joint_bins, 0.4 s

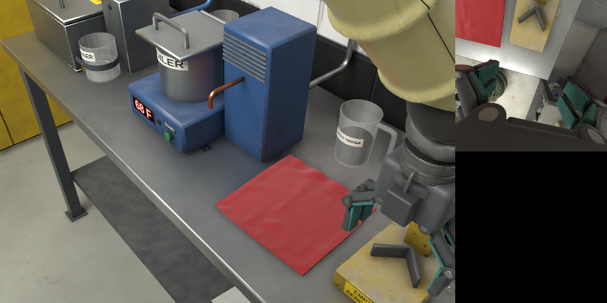R joints 145 19 -15 98 -9 -43 -17, 716 -513 232, 0 0 -100, 0 -100 0, 112. Torso joints 742. Camera 327 -645 698, 49 58 -65, 76 -65 0

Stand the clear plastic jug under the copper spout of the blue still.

132 126 130 137 129 140 130 255 128
